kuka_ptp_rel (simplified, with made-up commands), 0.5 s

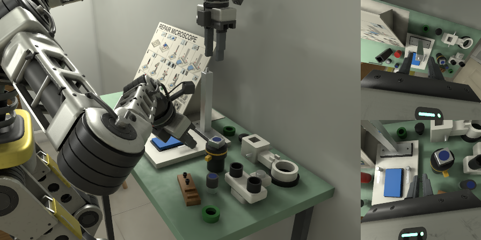R joints 32 67 -64 137 23 -63 59, 381 -199 68, 59 17 -79, 28 -96 0, 11. L joints 103 -13 -96 44 -75 93 -119, 505 -91 251, 0 0 -100, 8 -100 0, 40. Torso joints 403. Base. Camera 78 -847 484, 36 82 -44, 92 -40 -1

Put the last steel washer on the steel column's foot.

R: PTP_REL {A1 4.78, A2 -18.59, A3 0.47, A4 -9.01, A5 -2.37, A6 -15.17, A7 3.39}
R: GRIP(8.5)
L: PTP_REL {A1 -0.04, A2 -0.08, A3 -0.01, A4 -0.15, A5 -0.01, A6 0.01, A7 -0.08}
